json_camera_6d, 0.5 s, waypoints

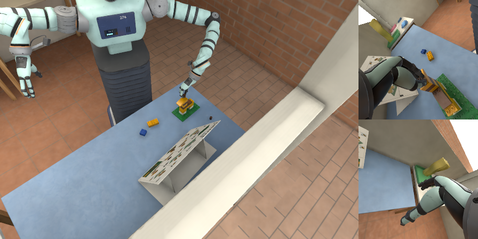R -536 -128 854, -5 55 83, 2 83 -55, 81, tips 13 -10 103, 18 89 104, 3 89 105. L 27 -144 1286, -6 55 83, 70 -57 43, 7, tips 13 -30 104, 18 -47 105, 4 -51 105. Camera 1156, 6 -55 -83
{"right": {"position": [-0.536, -0.128, 0.854], "rotation": [0.998, 0.014, 0.055, 0.019, 0.833, -0.553], "gripper": 0.081, "thumb": [0.013, -0.010, 0.103], "index": [0.018, 0.089, 0.104], "middle": [0.003, 0.089, 0.105]}, "left": {"position": [0.027, -0.144, 1.286], "rotation": [-0.709, -0.611, 0.353, 0.703, -0.569, 0.426], "gripper": 0.007, "thumb": [0.013, -0.030, 0.104], "index": [0.018, -0.047, 0.105], "middle": [0.004, -0.051, 0.105]}}

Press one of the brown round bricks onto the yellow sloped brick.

{"right": {"position": [-0.536, -0.128, 0.854], "rotation": [0.998, 0.014, 0.055, 0.019, 0.833, -0.553], "gripper": 0.081, "thumb": [0.013, -0.010, 0.103], "index": [0.018, 0.089, 0.104], "middle": [0.003, 0.089, 0.105]}, "left": {"position": [0.027, -0.142, 1.289], "rotation": [-0.709, -0.611, 0.353, 0.703, -0.569, 0.426], "gripper": 0.000, "thumb": [0.013, -0.039, 0.102], "index": [0.017, -0.044, 0.104], "middle": [0.004, -0.045, 0.103]}}
